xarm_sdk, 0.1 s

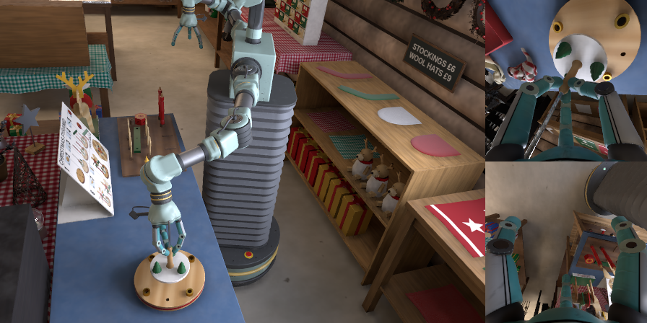R 334 -388 340, 0 0 -100, 0 100 0, 142, tips 0 -82 147, 71 41 147, -71 41 147. L 247 843 159, -19 38 -90, 42 -80 -43, 10, tips 0 12 145, 12 -8 146, -11 -7 146. Base. Camera 124 1620 1066, -6 -81 -59, -99 0 10
right.set_servo_cartesian([334.4, -387.7, 339.7, -180.0, -0.1, -180.0])
right.set_gripper_position(850)
right.move_thumb(0.0, -81.8, 146.7)
right.move_index(70.8, 40.8, 146.7)
right.move_middle(-70.8, 40.8, 146.7)
left.set_servo_cartesian([247.1, 843.0, 158.6, -154.7, -0.3, 27.5])
left.set_gripper_position(62)
left.move_thumb(0.0, 12.1, 145.3)
left.move_index(11.8, -7.5, 146.2)
left.move_middle(-11.3, -7.2, 146.1)
base.move(0.0, 0.0, 0.0)

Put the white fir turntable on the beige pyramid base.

right.set_servo_cartesian([334.5, -387.8, 339.6, -180.0, -0.1, -180.0])
right.move_index(70.7, 40.7, 146.8)
right.move_middle(-70.7, 40.7, 146.8)
left.set_servo_cartesian([248.0, 841.1, 157.6, -154.7, -0.3, 27.5])
left.set_gripper_position(3)
left.move_thumb(0.0, -1.9, 137.4)
left.move_index(-13.1, 4.6, 128.3)
left.move_middle(12.7, 5.7, 128.2)
base.move(-0.1, 0.0, 0.0)
